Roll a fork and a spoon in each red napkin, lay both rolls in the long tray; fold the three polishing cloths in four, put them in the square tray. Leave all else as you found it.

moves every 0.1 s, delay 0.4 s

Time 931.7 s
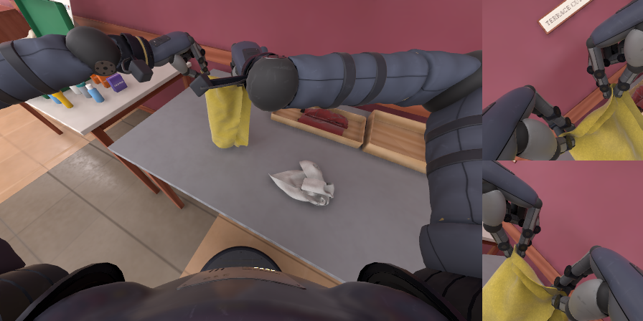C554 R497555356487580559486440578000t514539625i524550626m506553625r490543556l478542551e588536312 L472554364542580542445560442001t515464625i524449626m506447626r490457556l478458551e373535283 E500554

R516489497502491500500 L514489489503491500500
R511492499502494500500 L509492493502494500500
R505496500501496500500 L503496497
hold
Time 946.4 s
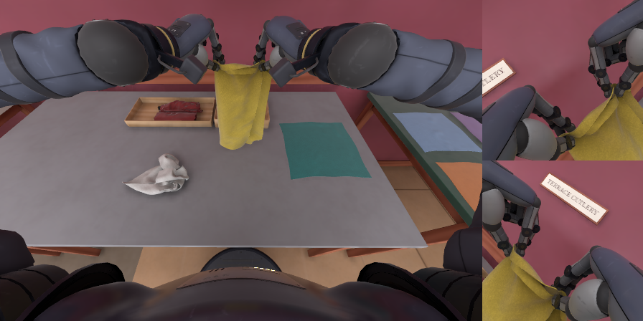C554 R509545354471576559464435566000t514539625i524550626m506553625r490543556l478542551e611539296 L483544355529576558464565434001t515464625i524449626m506447626r490457556l478458551e381533293 E500554

R498500524501501501500 L498500524501499499500
R498501530 L497501529
R498500531 L497501531
R499499531501501501500e491500508 L497500531501500499500e506500506
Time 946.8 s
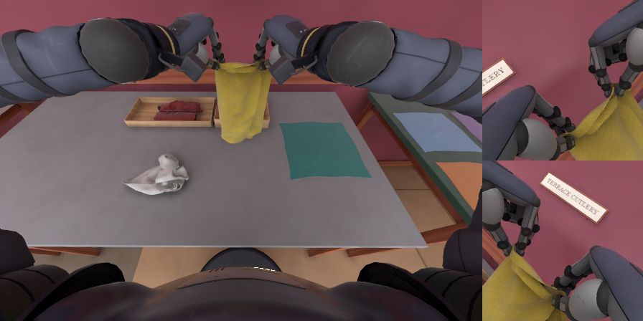C554 R509545357471576559464435566000t514539625i524550626m506553625r490543556l478542551e611539296 L483544357529576558464565434001t515464625i524449626m506447626r490457556l478458551e381533293 E500554

R499499530 L497499529501499499500
R499499530501501501500 L497499529
R499500531501501501500 L497501530501499500500
R499500531501501501500 L497501531502499499500
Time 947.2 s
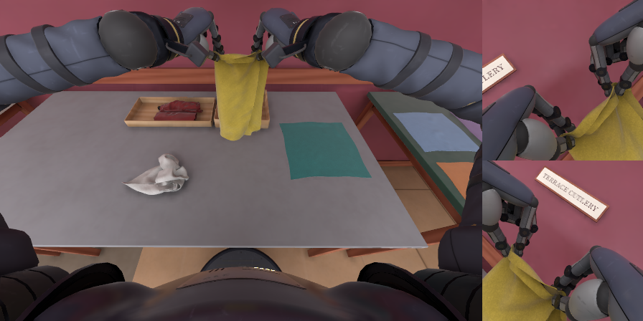C554 R509545370471575559465434566000t514539625i524550626m506553625r490543556l478542551e608540299 L482545370530575559465566434001t515464625i524449626m506447626r490457556l478458551e383535296 E500554

R499501530502501501500e488502509 L497501531
R499503530e489503508 L498503529502500499500
R501506529502501500500e489505508 L499506528503500500500
R501508528503501500500e490506507 L499508528
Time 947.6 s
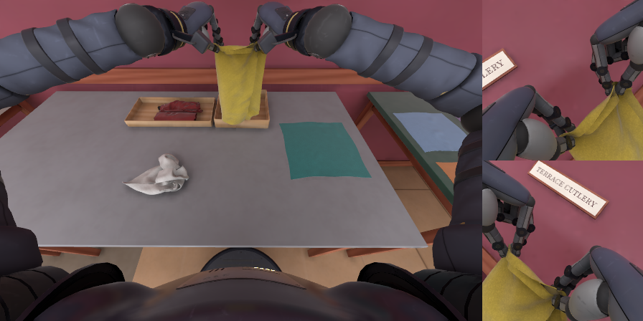C554 R508545384471574561467433566000t514539625i524550626m506553625r490543556l478542551e603541303 L481544384529574560466567434001t515464625i524449626m506447626r490457556l478458551e387535299 E500554

R501507522i498493498e491505506 L499506522502500500500
R501504514501500500500 L499504513
R500501505 L499501505
R501499500501500500500t502512496m499495498 L499500501
